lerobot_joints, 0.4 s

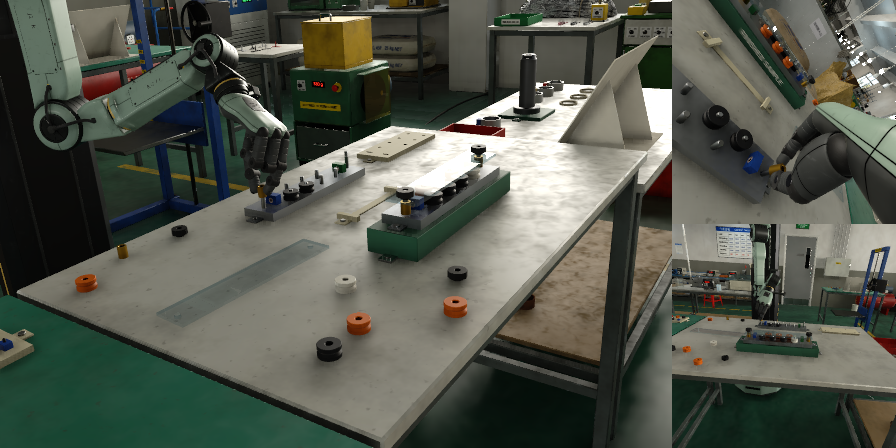R joints -33 -6 122 -33 -85 19, 483 131 61, 8 -30 -95, 100 5 7, 1, tips 20 42 148, 22 71 149, 8 54 76, -14 51 68. Torso joints 655. Base. Camera 1359 -639 435, -63 69 -37, 75 65 -6
{"j1.pos": -33.4, "j2.pos": -6.4, "j3.pos": 122.5, "j4.pos": -32.6, "j5.pos": -85.4, "j6.pos": 18.6, "grip.pos": 1, "thumb_x.pos": 19.9, "thumb_y.pos": 42.3, "thumb_z.pos": 148.2, "index_x.pos": 22.1, "index_y.pos": 70.6, "index_z.pos": 149.3, "middle_x.pos": 8.3, "middle_y.pos": 54.0, "middle_z.pos": 76.0, "ring_x.pos": -13.6, "ring_y.pos": 51.5, "ring_z.pos": 67.8, "t1.pos": 655.3, "forward.pos": 0.0, "left.pos": 0.0, "turn_left.pos": 0.0}

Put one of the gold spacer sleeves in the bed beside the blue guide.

{"j1.pos": -33.5, "j2.pos": -7.0, "j3.pos": 120.8, "j4.pos": -32.7, "j5.pos": -83.6, "j6.pos": 19.8, "grip.pos": 0, "thumb_x.pos": 24.1, "thumb_y.pos": 61.1, "thumb_z.pos": 142.0, "index_x.pos": 24.5, "index_y.pos": 53.9, "index_z.pos": 143.1, "middle_x.pos": 8.3, "middle_y.pos": 53.3, "middle_z.pos": 76.4, "ring_x.pos": -13.5, "ring_y.pos": 50.6, "ring_z.pos": 68.3, "t1.pos": 655.3, "forward.pos": -0.1, "left.pos": 0.0, "turn_left.pos": 0.0}
